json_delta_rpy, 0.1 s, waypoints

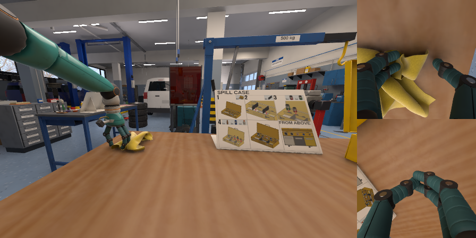R 507 -288 1042, 14 -1 -99, -99 9 -14, 0, tips 0 -3 144, 12 2 146, -12 3 146. L 564 485 870, 2 -1 -100, -10 99 -1, 56, tips 0 37 145, 12 -36 146, -12 -36 146. Base. Head 22 12. Camera 194 34 1095, 91 36 -21, 37 -93 0

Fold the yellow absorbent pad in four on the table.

{"right": {"position": {"x": 0.8, "y": -0.3, "z": 0.1}, "rotation": {"roll": 0.0, "pitch": -0.5, "yaw": 0.2}, "thumb": {"thumb_x": 0.0, "thumb_y": 4.4, "thumb_z": -2.0}, "index": {"index_x": 0.0, "index_y": -3.9, "index_z": -1.8}, "middle": {"middle_x": 0.0, "middle_y": -5.0, "middle_z": -2.5}}, "left": {"position": {"x": -0.7, "y": 0.6, "z": -2.2}, "rotation": {"roll": 0.5, "pitch": 0.4, "yaw": 0.1}, "grip": 0.37, "thumb": {"thumb_x": 0.0, "thumb_y": -5.0, "thumb_z": 0.0}, "index": {"index_x": 0.0, "index_y": 5.0, "index_z": 0.0}, "middle": {"middle_x": 0.0, "middle_y": 5.0, "middle_z": 0.0}}, "base": {"forward": -0.1, "left": -0.1, "turn_left": 0.1}}
